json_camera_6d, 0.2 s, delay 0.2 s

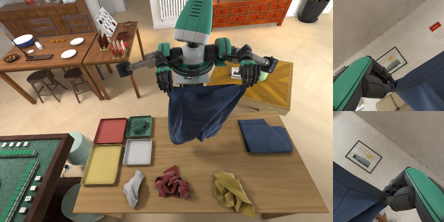R 18 -103 771, 17 98 -5, 0 -5 -100, 0, tips 15 38 125, 22 50 125, 2 48 126, -12 47 122, -27 49 109. L 363 -123 743, -7 100 -4, 16 5 99, 0, tips 15 -41 125, 20 -53 126, 4 -50 126, -13 -47 121, -28 -49 109. Base. Camera 1108, -9 -61 -79
{"right": {"position": [0.018, -0.103, 0.771], "rotation": [0.986, -0.166, 0.007, -0.001, -0.050, -0.999], "gripper": 0.000, "thumb": [0.015, 0.038, 0.125], "index": [0.022, 0.050, 0.125], "middle": [0.002, 0.048, 0.126], "ring": [-0.012, 0.047, 0.122], "little": [-0.027, 0.049, 0.109]}, "left": {"position": [0.363, -0.123, 0.743], "rotation": [-0.985, -0.058, 0.163, 0.161, 0.049, 0.986], "gripper": 0.000, "thumb": [0.015, -0.041, 0.125], "index": [0.020, -0.053, 0.126], "middle": [0.004, -0.050, 0.126], "ring": [-0.013, -0.047, 0.121], "little": [-0.028, -0.049, 0.109]}, "base": [0.000, 0.000, 0.000]}

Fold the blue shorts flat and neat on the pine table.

{"right": {"position": [0.016, -0.103, 0.770], "rotation": [0.987, -0.163, 0.006, -0.003, -0.049, -0.999], "gripper": 0.000, "thumb": [0.020, 0.075, 0.106], "index": [0.018, 0.029, 0.116], "middle": [0.005, 0.037, 0.120], "ring": [-0.012, 0.047, 0.122], "little": [-0.027, 0.049, 0.109]}, "left": {"position": [0.366, -0.123, 0.742], "rotation": [-0.985, -0.058, 0.164, 0.161, 0.051, 0.986], "gripper": 0.000, "thumb": [0.020, -0.078, 0.105], "index": [0.019, -0.032, 0.116], "middle": [0.005, -0.037, 0.120], "ring": [-0.013, -0.047, 0.121], "little": [-0.028, -0.050, 0.109]}, "base": [0.000, 0.000, 0.000]}
